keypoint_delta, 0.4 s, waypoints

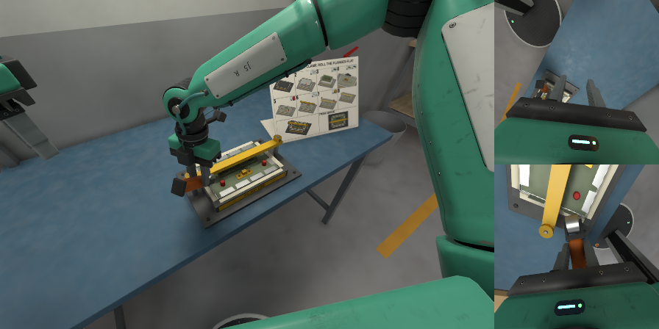R -123 390 333, -4 99 -11, 91 -1 -41, 28. L -322 194 236, 0 100 0, -86 0 51, 41. Base. Head -10 45. Camera 1396, 0 71 70, 100 0 0

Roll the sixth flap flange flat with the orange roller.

R450533466566500541505501550 L500500499 B500500500 E500500
